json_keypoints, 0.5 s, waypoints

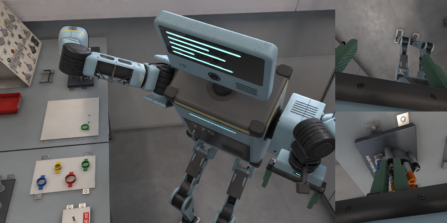R 46 -746 85, -7 -20 -98, 65 -76 11, 10. L 319 292 244, 0 0 -100, 0 -100 0, 110. Base. Camera 909 260 951, -65 -38 -66, -53 85 3
{"right": {"points": [54.4, -722.2, 202.3, 36.2, -734.8, 83.4, 55.4, -757.1, 86.5]}, "left": {"points": [318.8, 291.9, 363.9, 318.8, 226.8, 243.9, 318.8, 356.8, 243.9]}, "base": [0.0, 0.0, 0.000]}

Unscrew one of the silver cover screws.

{"right": {"points": [52.1, -721.3, 202.2, 33.1, -746.1, 85.9, 53.0, -744.5, 84.0]}, "left": {"points": [318.6, 291.8, 364.0, 318.7, 226.8, 244.0, 318.7, 356.8, 243.9]}, "base": [0.0, 0.3, 0.001]}
